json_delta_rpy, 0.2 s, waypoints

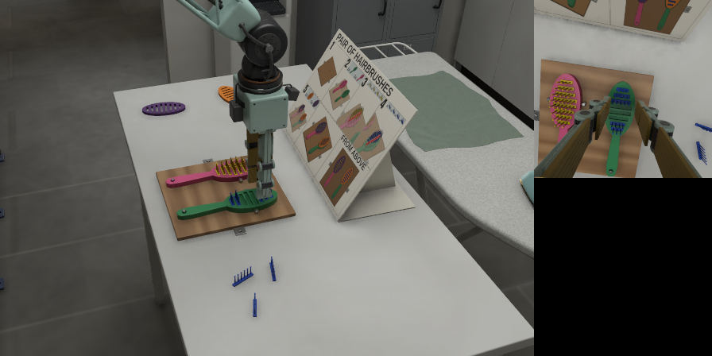R 918 -4 954, 0 0 -100, 1 -100 0, 50. Base. Camera 577 -1039 1779, 26 76 -60, 95 -32 1

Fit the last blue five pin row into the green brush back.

{"arm": {"position": {"x": -11.6, "y": -32.9, "z": 21.0}, "rotation": {"roll": 0.0, "pitch": 0.0, "yaw": -2.0}}, "base": {"forward": 0.0, "left": -0.1, "turn_left": 0.0}}
